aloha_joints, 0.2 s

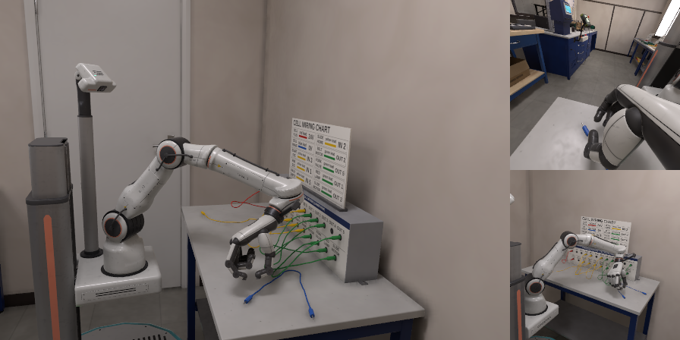R joints 39 31 77 -77 120 123, 383 -491 54, -9 -41 -91, -98 20 1, 9, tips 24 45 154, 25 88 156, 9 61 105, -14 57 93, -31 56 85. Torso joints 283. Base. Camera 16 -1390 573, 37 91 -20, 93 -37 4
[0.686, 0.549, 1.345, -1.344, 2.100, 2.147, 0.06, 0.024, 0.045, 0.154, 0.025, 0.088, 0.156, 0.009, 0.061, 0.105, -0.014, 0.057, 0.093, -0.031, 0.056, 0.085, 0.283, 0.000, 0.000, 0.000]

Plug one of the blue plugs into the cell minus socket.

[0.699, 0.635, 1.214, -1.396, 2.288, 2.123, 0.06, 0.025, 0.044, 0.154, 0.025, 0.088, 0.156, 0.009, 0.061, 0.104, -0.014, 0.058, 0.094, -0.030, 0.056, 0.085, 0.283, 0.000, 0.000, 0.000]
